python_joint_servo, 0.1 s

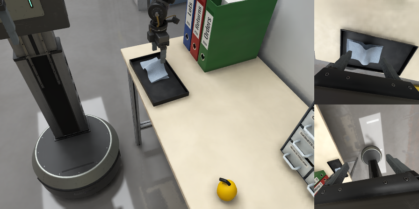R joints 150 -12 -136 77 -38 69 -172, 506 15 481, 0 0 -100, 0 -100 0, 110. L joints 7 110 -58 140 -40 -20 31, 175 504 96, 0 0 -100, 100 4 0, 85. Torso joints 813. Camera 1011 196 769, -62 22 -75, 34 94 0
right.servo_j([2.619, -0.206, -2.376, 1.348, -0.658, 1.206, -3.004])
right.gripper.move(0.110)
left.servo_j([0.130, 1.923, -1.007, 2.451, -0.704, -0.342, 0.549])
left.gripper.move(0.085)
torso.move(0.813)

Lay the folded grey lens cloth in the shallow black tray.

right.servo_j([2.618, -0.208, -2.378, 1.344, -0.658, 1.208, -3.005])
left.servo_j([0.114, 1.871, -0.987, 2.463, -0.728, -0.394, 0.578])
left.gripper.move(0.056)
